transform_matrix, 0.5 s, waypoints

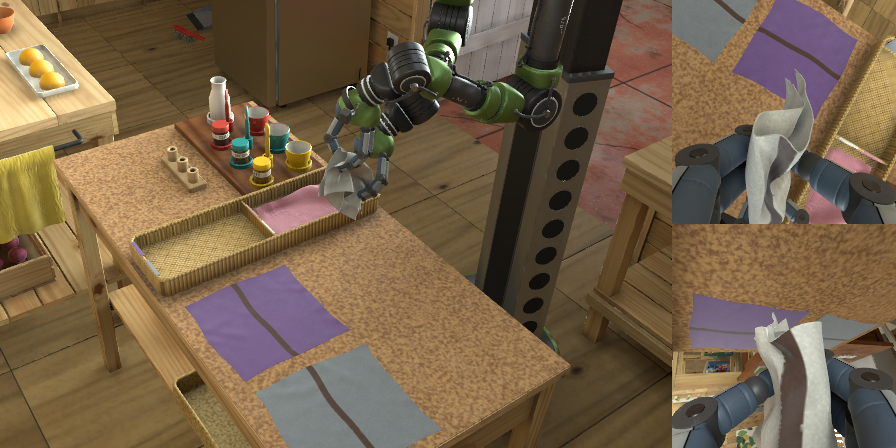R 448 208 180, 43 62 -65, -78 63 9, 0, tips 0 -4 142, 12 7 144, -12 6 145. L 513 272 308, 30 16 -94, 69 -71 10, 0, tips 0 3 141, 12 -6 144, -12 -8 145. Base. Camera 904 1535 1183, -23 -75 -61, -96 26 3
right matrix: -0.464 -0.775 0.429 0.448 -0.470 0.626 0.623 0.208 -0.751 0.087 -0.654 0.180; gripper: 0.000; thumb: 0.000 -0.004 0.142; index: 0.012 0.007 0.144; middle: -0.012 0.006 0.145
left matrix: 0.655 0.694 0.298 0.513 0.683 -0.713 0.159 0.272 0.323 0.099 -0.941 0.308; gripper: 0.000; thumb: 0.000 0.003 0.141; index: 0.012 -0.006 0.144; middle: -0.012 -0.008 0.145
base: 0.000 0.000 0.000

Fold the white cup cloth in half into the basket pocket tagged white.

right matrix: -0.680 -0.675 0.287 0.414 -0.533 0.724 0.438 0.179 -0.503 0.145 -0.852 0.171; thumb: 0.000 0.007 0.136; index: 0.012 -0.004 0.139; middle: -0.012 -0.005 0.139
left matrix: 0.745 0.640 0.186 0.514 0.649 -0.761 0.020 0.262 0.154 0.106 -0.982 0.257; thumb: 0.000 -0.008 0.135; index: 0.012 0.004 0.139; middle: -0.012 0.004 0.139
